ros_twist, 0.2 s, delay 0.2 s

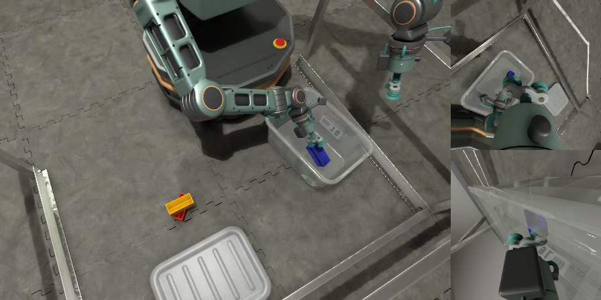R 528 110 125, 77 21 -61, -59 -15 -79, 0. L 569 191 423, 45 -5 -89, 56 -76 33, 40. Camera 734 -373 965, -36 20 -91, 47 88 1

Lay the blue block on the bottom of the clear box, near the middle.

right_twist: {linear: {x: -0.002, y: 0.000, z: -0.037}, angular: {x: 0.00, y: 0.00, z: 0.00}}
right_gripper: {position: 0.000}
left_twist: {linear: {x: 0.000, y: 0.000, z: 0.000}, angular: {x: 0.00, y: 0.00, z: 0.00}}
left_gripper: {position: 0.040}
